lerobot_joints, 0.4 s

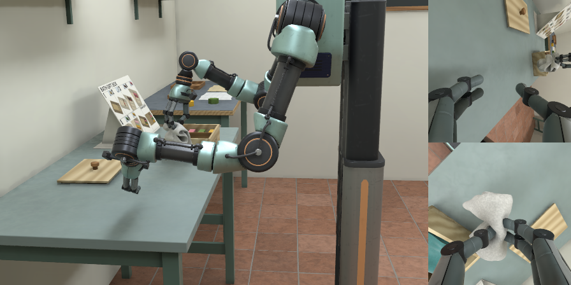R joints 13 26 109 38 -106 -38, 502 -303 164, 21 18 -96, 61 74 27, 7, tips 0 -13 144, 12 11 146, -12 11 146. L joints 13 14 86 66 -88 84, 522 141 111, 15 -79 -60, -21 -61 76, 50, tips 0 34 146, 12 -33 147, -12 -33 147. Torso joints 800. Base. Camera 110 1551 563, 13 -96 -24, -99 -13 -2
{"right_j1.pos": 13.3, "right_j2.pos": 25.7, "right_j3.pos": 108.7, "right_j4.pos": 37.8, "right_j5.pos": -105.9, "right_j6.pos": -37.6, "right_grip.pos": 6, "right_thumb_x.pos": 0.0, "right_thumb_y.pos": -13.3, "right_thumb_z.pos": 144.0, "right_index_x.pos": 11.5, "right_index_y.pos": 11.2, "right_index_z.pos": 145.8, "right_middle_x.pos": -11.5, "right_middle_y.pos": 11.3, "right_middle_z.pos": 145.5, "left_j1.pos": 12.9, "left_j2.pos": 13.7, "left_j3.pos": 85.7, "left_j4.pos": 66.0, "left_j5.pos": -87.6, "left_j6.pos": 83.9, "left_grip.pos": 40, "left_thumb_x.pos": 0.0, "left_thumb_y.pos": 34.2, "left_thumb_z.pos": 145.6, "left_index_x.pos": 11.5, "left_index_y.pos": -32.9, "left_index_z.pos": 146.8, "left_middle_x.pos": -11.5, "left_middle_y.pos": -33.1, "left_middle_z.pos": 146.8, "t1.pos": 800.2, "forward.pos": 0.0, "left.pos": 0.0, "turn_left.pos": 0.0}

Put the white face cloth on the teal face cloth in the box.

{"right_j1.pos": 13.3, "right_j2.pos": 25.9, "right_j3.pos": 108.2, "right_j4.pos": 38.7, "right_j5.pos": -106.1, "right_j6.pos": -54.8, "right_grip.pos": 0, "right_thumb_x.pos": 0.0, "right_thumb_y.pos": 4.7, "right_thumb_z.pos": 135.2, "right_index_x.pos": 11.5, "right_index_y.pos": -3.7, "right_index_z.pos": 139.1, "right_middle_x.pos": -11.5, "right_middle_y.pos": -1.5, "right_middle_z.pos": 140.3, "left_j1.pos": 12.9, "left_j2.pos": 13.7, "left_j3.pos": 85.8, "left_j4.pos": 66.0, "left_j5.pos": -87.7, "left_j6.pos": 83.9, "left_grip.pos": 40, "left_thumb_x.pos": 0.0, "left_thumb_y.pos": 34.9, "left_thumb_z.pos": 145.6, "left_index_x.pos": 11.5, "left_index_y.pos": -32.5, "left_index_z.pos": 146.7, "left_middle_x.pos": -11.5, "left_middle_y.pos": -32.7, "left_middle_z.pos": 146.7, "t1.pos": 800.2, "forward.pos": -0.1, "left.pos": 0.2, "turn_left.pos": 0.0}
